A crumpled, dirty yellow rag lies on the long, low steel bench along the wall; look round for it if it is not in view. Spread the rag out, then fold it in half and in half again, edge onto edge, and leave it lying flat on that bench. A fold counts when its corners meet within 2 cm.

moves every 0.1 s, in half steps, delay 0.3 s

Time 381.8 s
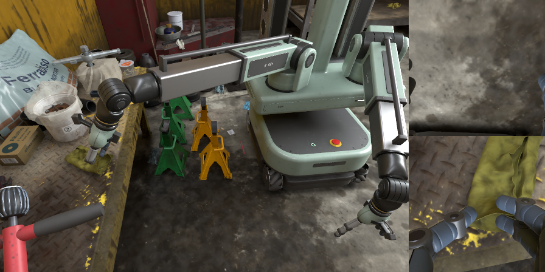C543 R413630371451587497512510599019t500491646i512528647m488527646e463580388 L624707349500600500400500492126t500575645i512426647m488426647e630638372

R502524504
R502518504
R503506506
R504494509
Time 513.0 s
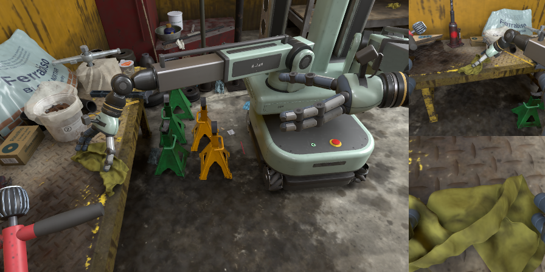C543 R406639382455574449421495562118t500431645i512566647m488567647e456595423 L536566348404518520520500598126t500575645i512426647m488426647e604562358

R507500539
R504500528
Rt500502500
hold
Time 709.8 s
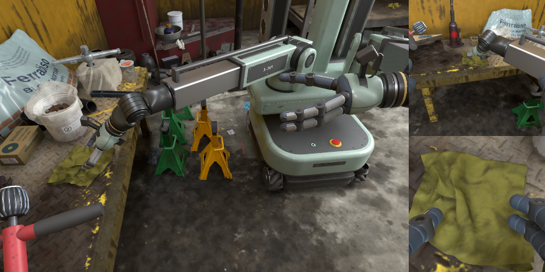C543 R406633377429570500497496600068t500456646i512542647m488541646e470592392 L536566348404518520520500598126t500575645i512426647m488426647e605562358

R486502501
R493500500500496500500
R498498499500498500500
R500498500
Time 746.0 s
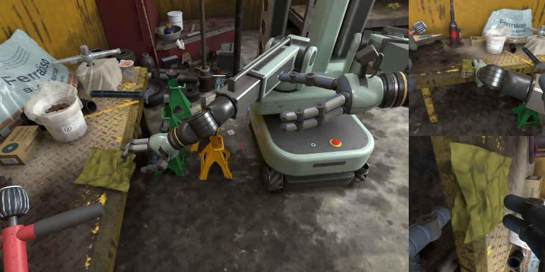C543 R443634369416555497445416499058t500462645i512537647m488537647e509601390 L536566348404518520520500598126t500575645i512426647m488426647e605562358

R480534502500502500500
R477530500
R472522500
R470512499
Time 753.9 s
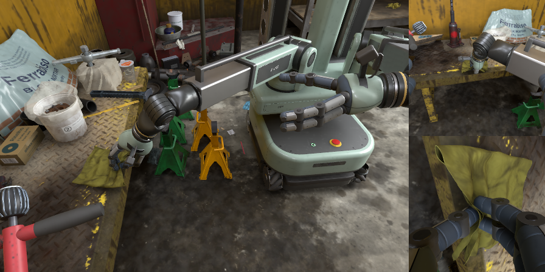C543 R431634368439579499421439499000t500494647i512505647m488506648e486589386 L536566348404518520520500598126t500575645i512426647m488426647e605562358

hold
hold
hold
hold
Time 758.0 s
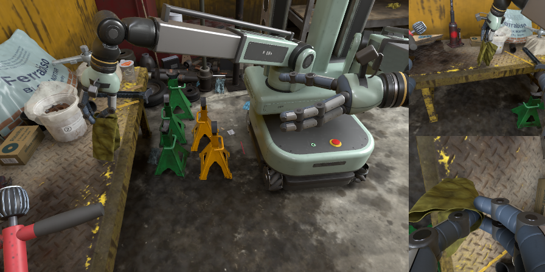C543 R419601384462591485408460493000t500494647i512505647m488506648e463553405 L536566348404518520520500598126t500575645i512426647m488426647e605562358

hold
hold
hold
R503498499
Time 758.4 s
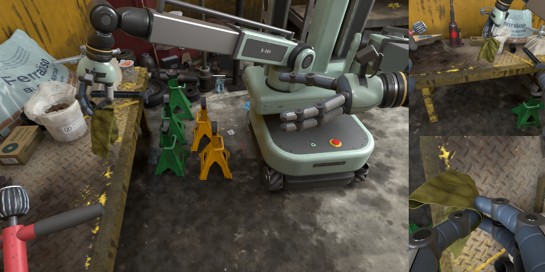C543 R418597387465592482407464492000t500494647i512505647m488506648e460550409 L536566348404518520520500598126t500575645i512426647m488426647e605562358

hold
hold
hold
hold
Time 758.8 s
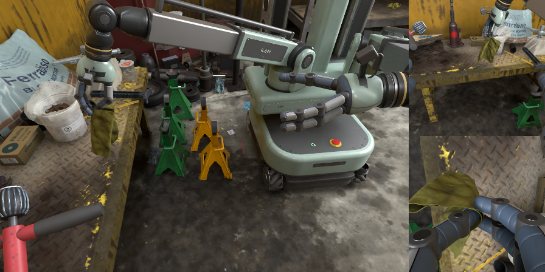C543 R418597387466592482407464492000t500494647i512505647m488506648e460550409 L536566348404518520520500598126t500575645i512426647m488426647e605562358

hold
hold
hold
hold
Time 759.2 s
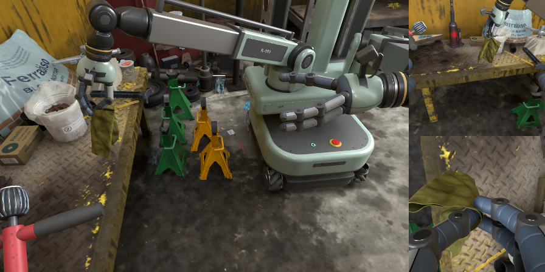C543 R418597387466592482407464492000t500494647i512505647m488506648e460550409 L536566348404518520520500598126t500575645i512426647m488426647e605562358

hold
hold
hold
hold
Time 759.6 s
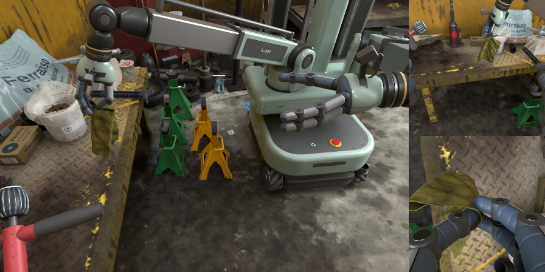C543 R418597387466592482407464492000t500494647i512505647m488506648e460550409 L536566348404518520520500598126t500575645i512426647m488426647e605562358

hold
hold
hold
hold
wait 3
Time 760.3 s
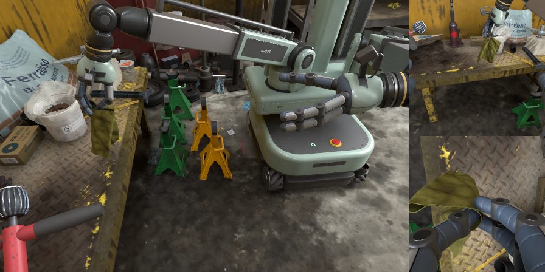C543 R418597387466592482407464492000t500494647i512505647m488506648e460550409 L536566348404518520520500598126t500575645i512426647m488426647e605562358

hold
hold
hold
hold
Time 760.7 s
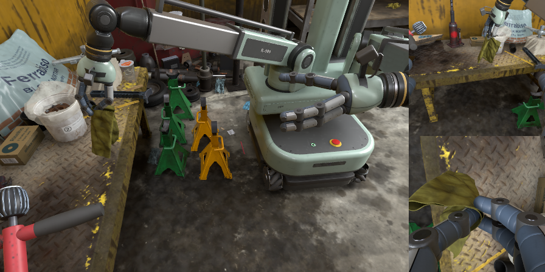C543 R418597387466592482407464492000t500494647i512505647m488506648e460550409 L536566348404518520520500598126t500575645i512426647m488426647e605562358

hold
hold
hold
hold
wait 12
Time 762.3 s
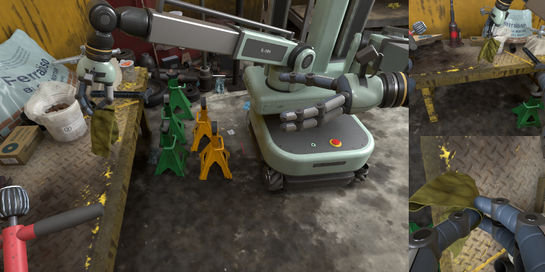C543 R418597387466592482407464492000t500494647i512505647m488506648e460550409 L536566348404518520520500598126t500575645i512426647m488426647e605562358

hold
hold
hold
hold
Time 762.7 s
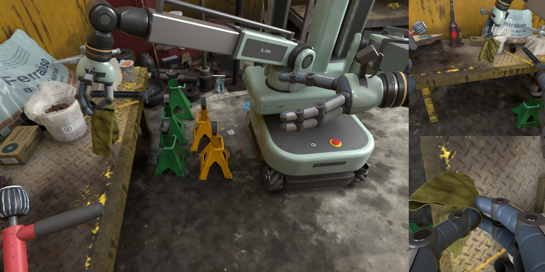C543 R418597387466592482407464492000t500494647i512505647m488506648e460550409 L536566348404518520520500598126t500575645i512426647m488426647e605562358

hold
hold
hold
hold
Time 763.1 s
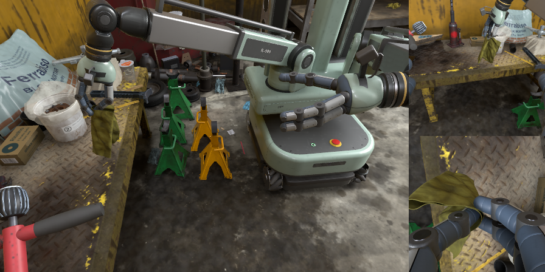C543 R418597387466592482407464492000t500494647i512505647m488506648e460550409 L536566348404518520520500598126t500575645i512426647m488426647e605562358

hold
hold
hold
hold
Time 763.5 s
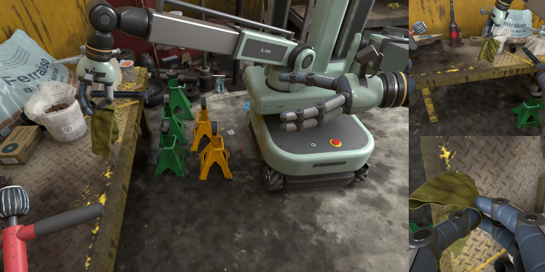C543 R418597387466592482407464492000t500494647i512505647m488506648e460550409 L536566348404518520520500598126t500575645i512426647m488426647e605562358

R500496500505486503500
R500496500510470506500
R500496500517454510500
R502498501521442512500
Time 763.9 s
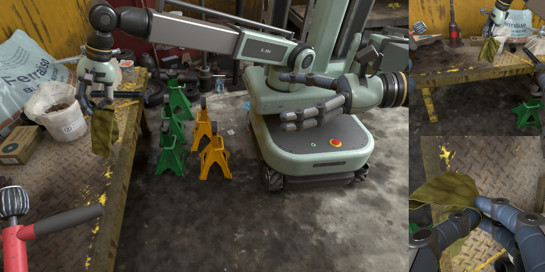C543 R418597387466592482407464491000t500494647i512505647m488506648e460550409 L536566348404518520520500598126t500575645i512426647m488426647e605562358

R502498501527432513500
R503498499529424514500
R503496499532416516500
R503496499534410517500
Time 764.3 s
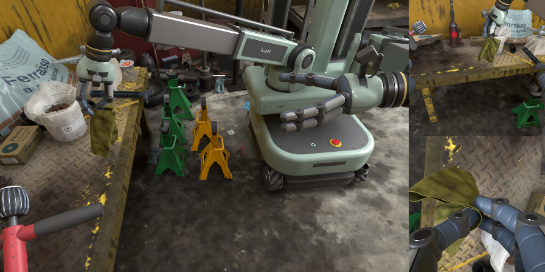C543 R418597387465592482415461464000t500494647i512505647m488506648e460550409 L536566348404518520520500598126t500575645i512426647m488426647e605562358

R500496500536406518500
R500496500536404518500
R500498500537402519500
R502498501537400519500
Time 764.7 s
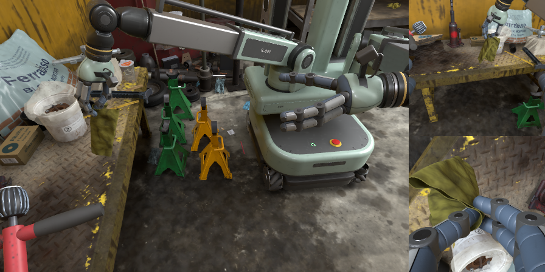C543 R418597387465592482447465422000t500495646i512505647m488506648e460550409 L536566348404518520520500598126t500575645i512426647m488426647e605562358

R502498501537400519500
R502496501537400519500
R502496501537400519500
R501496498537400519500
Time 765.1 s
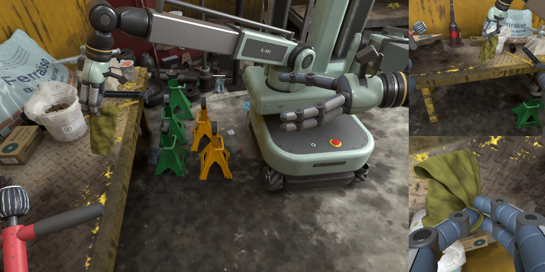C543 R418597387465592482502482402000t500495646i512504647m488506648e460550409 L536566348404518520520500598126t500575645i512426647m488426647e605562358

R501496498537402519500
R501498498537404519500
R502498501536408518500
R502498501532412516500
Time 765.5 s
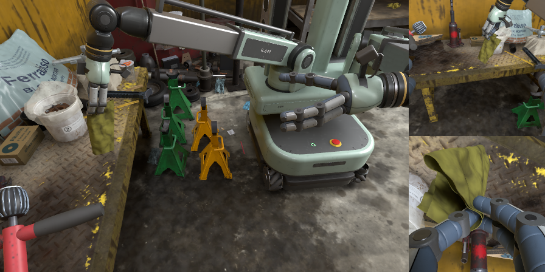C543 R418597387466592482557505418000t500495646i512504647m488506648e460550409 L536566348404518520520500598126t500575645i512426647m488426647e605562358

R502496501530420515500
R502496501527428513500
R503496499523438511500
R501496498519448511500
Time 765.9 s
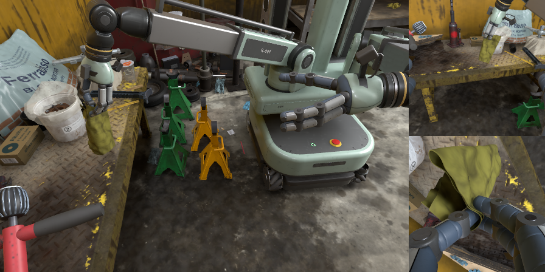C543 R418597387466592482588525460000t500495646i512504647m488506648e460550409 L536566348404518520520500598126t500575645i512426647m488426647e605562358

R500496500516460509500
R500498500510470506500
R502498501507482504500
hold
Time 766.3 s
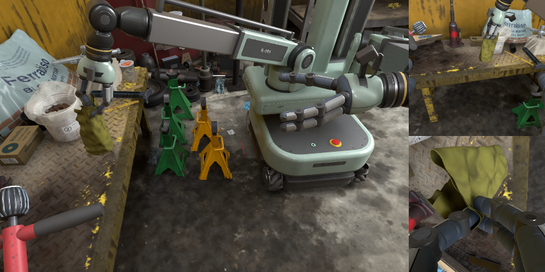C543 R418597387466592482594534497000t500495646i512504647m488506648e460550409 L536566348404518520520500598126t500575645i512426647m488426647e605562358

hold
hold
hold
hold
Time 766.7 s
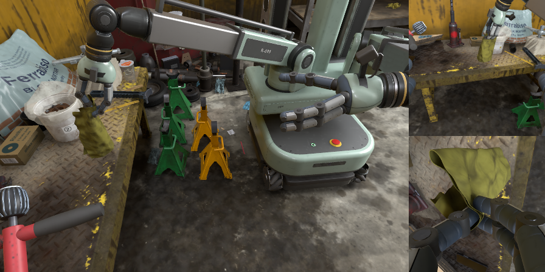C543 R418597387465592482593536508000t500495646i512504647m488506648e460550409 L536566348404518520520500598126t500575645i512426647m488426647e605562358

hold
R503496499
hold
hold
hold
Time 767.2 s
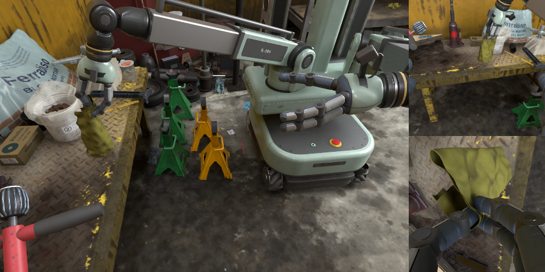C543 R418597387465592482593536508000t500495646i512504647m488506648e460550409 L536566348404518520520500598126t500575645i512426647m488426647e605562358

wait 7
R510496487502496501500
R518498473503494502500
R522502462503492502500
R519504463505490503500
R515506467505490503500
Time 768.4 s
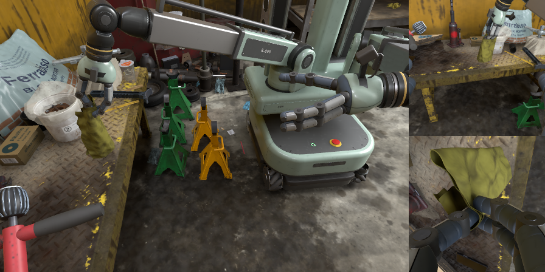C543 R418597387465592482593537508000t500495646i512504647m488506648e460550409 L536566348404518520520500598126t500575645i512426647m488426647e605562358

R512508472505490503500
R507512481503492502500
R504516486503494502500
R497522489
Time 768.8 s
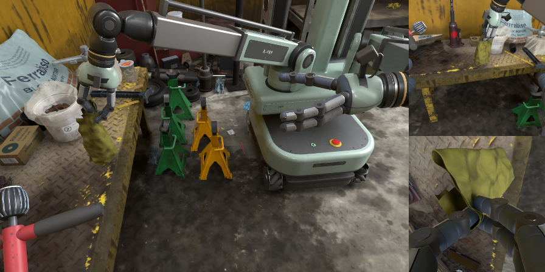C543 R422598381465592483592538514000t500495646i512504647m488506648e463551403 L536566348404518520520500598126t500575645i512426647m488426647e605562358

R491526492
R484528495502500501500
R482528499503500502500
R478524501502500504500
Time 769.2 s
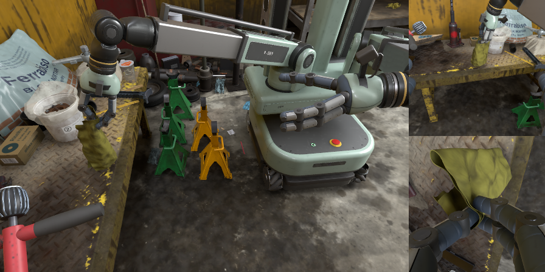C543 R422601378465592484591538519000t500495646i512504647m488506648e464553401 L536566348404518520520500598126t500575645i512426647m488426647e605562358

R477520503502500504500
R474518505501502505500
R473516507501502505500
R472516509501502505500
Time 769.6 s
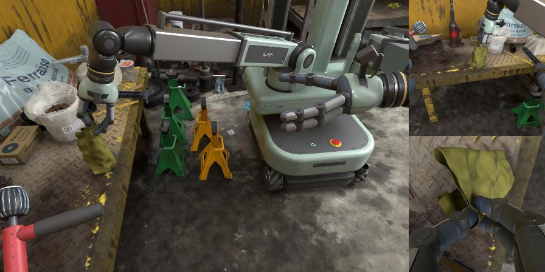C543 R419606377464592485590539519000t500495646i512504647m488506648e461558399 L536566348404518520520500598126t500575645i512426647m488426647e605562358

R472516509501500505500
R472518509502500508500
R474520508502500508500
R475518506502502508500
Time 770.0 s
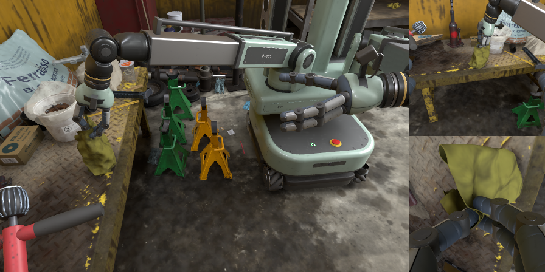C543 R414610378461591486589541519000t500495646i512504647m488506648e458561400 L536566348404518520520500598126t500575645i512426647m488426647e605562358

R475518506502502508500
R475518506504502509500
R475518506504500509500
R484512504
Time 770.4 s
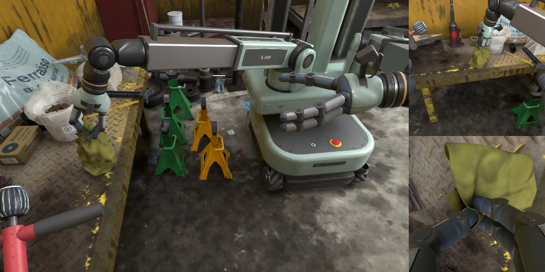C543 R409613380458590487588544519000t500495646i512504647m488506648e456565400 L536566348404518520520500598126t500575645i512426647m488426647e605562358

hold
hold
hold
hold
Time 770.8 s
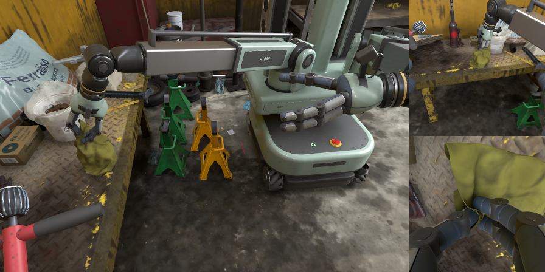C543 R405617381454588489586548519000t500495646i512504647m488506648e455569400 L536566348404518520520500598126t500575645i512426647m488426647e605562358

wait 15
R500498500
hold
R493504500499500502500
R484510500499500506500
R479516500498500508500
R478518499498500508500
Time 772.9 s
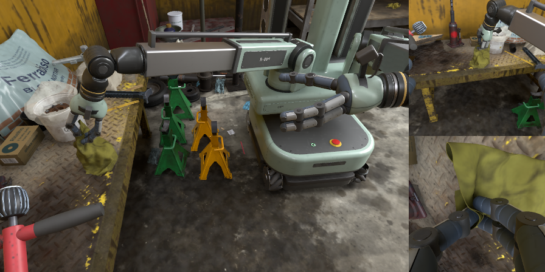C543 R405617381453588489585548520000t500495646i512504647m488506648e455569400 L536566348404518520520500598126t500575645i512426647m488426647e605562358

R478520499498500508500
R477518500498500508500
R477518500498500508500
R478518499499500509500
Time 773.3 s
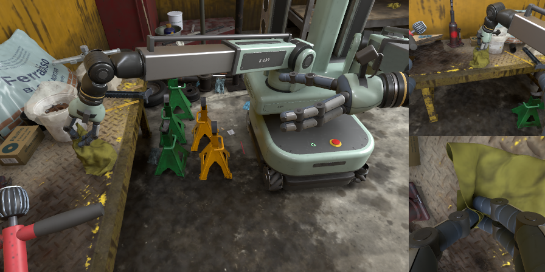C543 R401620381450586488584552519000t500495646i512504647m488506648e453572400 L536566348404518520520500598126t500575645i512426647m488426647e605562358

R478520499499500509500
R479520497499500509500
R479520497498502508500
R480518498498500508500
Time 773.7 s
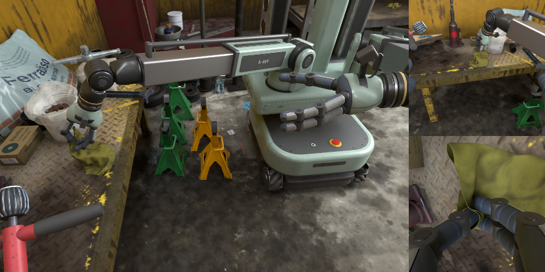C543 R397624380446583487581555519000t500495646i512504647m488506648e452577401 L536566348404518520520500598126t500575645i512426647m488426647e605562358

R485512498
hold
hold
hold
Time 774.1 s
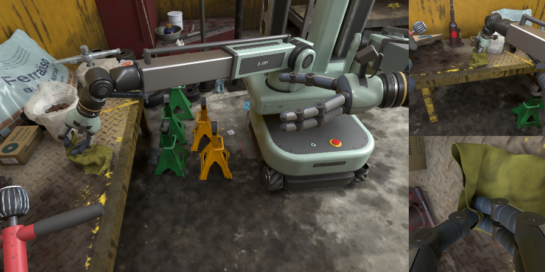C543 R393628380442581487579559518000t500495646i512504647m488506648e450581400 L536566348404518520520500598126t500575645i512426647m488426647e605562358

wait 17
R505500507
R509502517501498498500
R512506523504498498500
R513506526505496496500
R513504526
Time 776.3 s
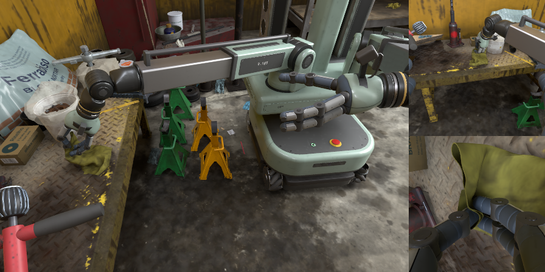C543 R393628380442580486578560518000t500495646i512504647m488506648e450582401 L536566348404518520520500598126t500575645i512426647m488426647e605562358

R513504526503496495500
R514502524505498496500
R513502526505498496500
R514500527505498499500
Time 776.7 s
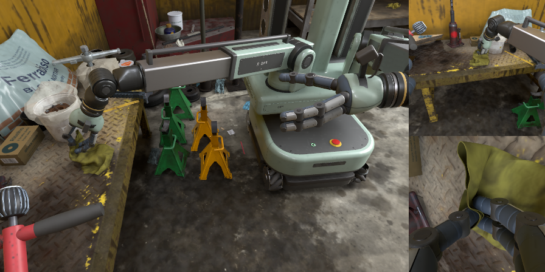C543 R394630384443581487579558520000t500495646i512504647m488506648e451583404 L536566348404518520520500598126t500575645i512426647m488426647e605562358

R514500527504498498500
R514500527505498499500
R514498524504498498500
R510498518504498498500
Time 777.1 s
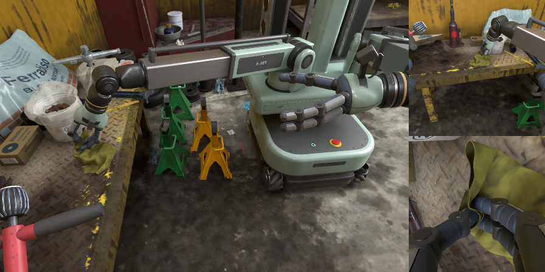C543 R397631388445583488580556523000t500495646i512504647m488506648e452583407 L536566348404518520520500598126t500575645i512426647m488426647e605562358

hold
hold
hold
hold
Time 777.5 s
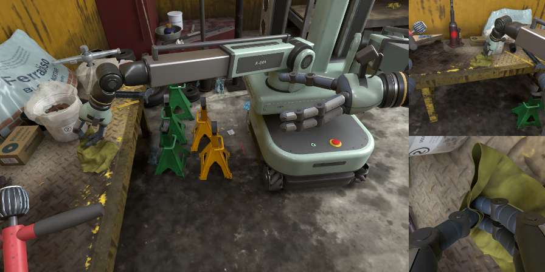C543 R399631392447584489580554525000t500495646i512504647m488506648e453583410 L536566348404518520520500598126t500575645i512426647m488426647e605562358

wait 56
R503490499
R504482498498500499500
R509466493496500495500
R515452490495502493500
R518442490494502490500
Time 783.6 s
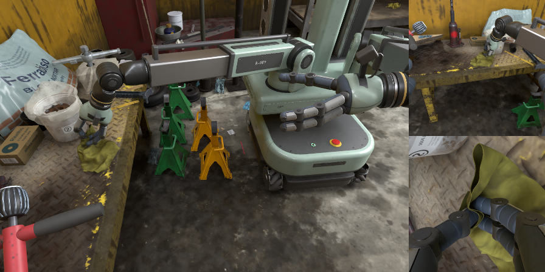C543 R399631393447584490580554525000t500495646i512504647m488506648e453583410 L536566348404518520520500598126t500575645i512426647m488426647e605562358

R521438487493502489500
R525436489493502489500
R528438488493504489500
R531440490494504487500
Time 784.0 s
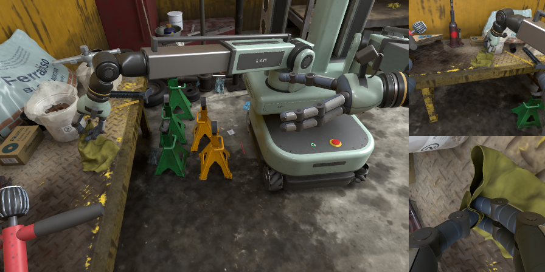C543 R401623391451586488583551523000t500495646i512504647m488506648e453577410 L536566348404518520520500598126t500575645i512426647m488426647e605562358

R534442490494506487500
R537444492494506487500
R538444490494506490500
R539444493494508490500
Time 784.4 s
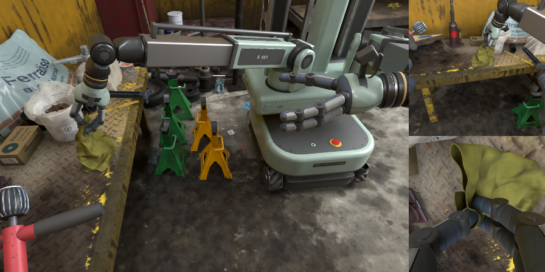C543 R406614389456589485587546519000t500495646i512504647m488506648e454567410 L536566348404518520520500598126t500575645i512426647m488426647e605562358

R537442492494508490500
R538442494493510489500
R535446495493510491500
R525460496495506493500
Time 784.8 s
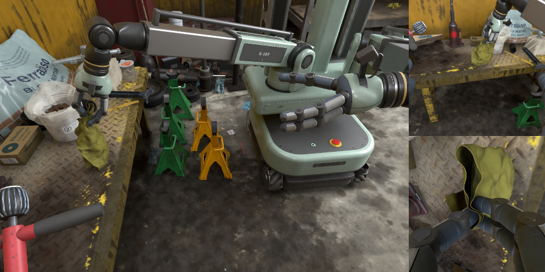C543 R412605388461591484590541514000t500495646i512504647m488506648e456558409 L536566348404518520520500598126t500575645i512426647m488426647e605562358

hold
hold
hold
hold
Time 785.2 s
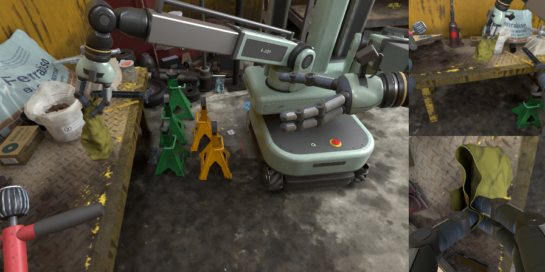C543 R417597387465592482593537509000t500495646i512504647m488506648e459550409 L536566348404518520520500598126t500575645i512426647m488426647e605562358

R502498501493518496500
R502498501485538494500
R502498501478560490500
R502496501473572487500
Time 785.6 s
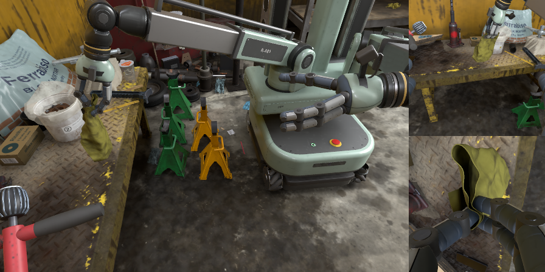C543 R418597387466592482593536508000t500495646i512504647m488506648e459549409 L536566348404518520520500598126t500575645i512426647m488426647e605562358

R501496498470584485500
R501496498466592483500
R501498498463598481500
R502498501461602480500
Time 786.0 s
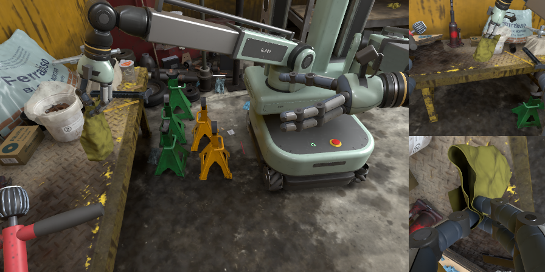C543 R418597387466592482592529472000t500495646i512504647m488506648e459549409 L536566348404518520520500598126t500575645i512426647m488426647e605562358

R502498501461604480500
R502496501461606480500
R502496501461606480500
R503496499461606480500
